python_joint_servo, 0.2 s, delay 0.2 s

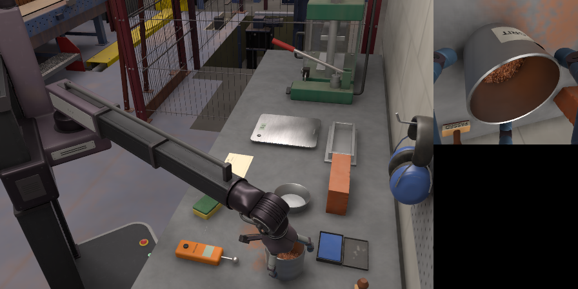R joints 72 262 263 23 -95 -101, 437 -867 74, 34 20 -92, 80 46 39, 122, tips 0 -69 147, 60 34 147, -60 34 147. Torso joints 701. Camera -17 -1459 926, 35 76 -55, 89 -46 -7
arm.servo_j([1.250, 0.262, 0.263, 0.394, -1.652, -1.760])
arm.gripper.move(0.122)
arm.move_thumb(0.000, -0.069, 0.147)
arm.move_index(0.060, 0.034, 0.147)
arm.move_middle(-0.060, 0.034, 0.147)
torso.move(0.701)

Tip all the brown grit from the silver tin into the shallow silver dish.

arm.gripper.move(0.112)
arm.move_thumb(0.000, -0.060, 0.147)
arm.move_index(0.057, 0.033, 0.147)
arm.move_middle(-0.056, 0.032, 0.147)
